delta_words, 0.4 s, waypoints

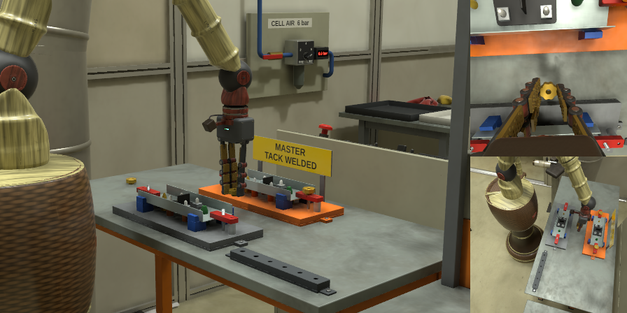R 1 456 1824, 0 100 0, 65 0 -76, 28. Base. Camera 530, 0 20 98, 100 0 0

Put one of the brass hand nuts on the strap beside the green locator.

R left 9 up 38 near 57 ccw 20 tipright 1 close 10
